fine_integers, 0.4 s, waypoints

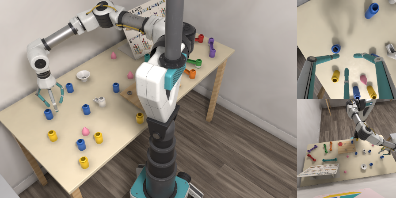R 576 63 860, -1 0 -100, -92 -38 1, 56, tips 0 -34 199, 29 17 199, -30 17 199. Base. Camera -280 687 1873, 32 -62 -71, -89 -46 0
57552,6261,86010,26065,-17424,-41,5552,0,-3418,19939,2945,1697,19929,-2953,1748,19913,0,0,0

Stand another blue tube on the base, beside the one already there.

57451,6176,86084,26089,-17443,-48,5592,0,-3371,19958,2908,1682,19936,-2988,1759,19918,1378,1121,107
